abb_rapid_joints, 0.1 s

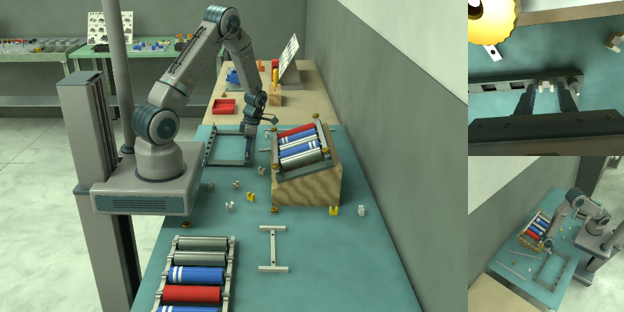R joints -47 42 5 113 6 30 46, 317 363 897, -15 0 -99, 0 -100 0, 35. Torso joints 613. Base. Camera 401 -1125 1637, -8 89 -46, 100 8 -3
MoveAbsJ [-47.1,42.1,5.3,113.3,6.1,30.0,45.9], vmax, fine, tool0;
g_MoveTo 35.1;
Set_torso [613.5];
Set_base [0.0,0.0,0.0];

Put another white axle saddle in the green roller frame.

MoveAbsJ [-46.4,37.2,5.7,113.7,5.1,34.8,44.5], vmax, fine, tool0;
Set_base [0.2,0.0,0.0];
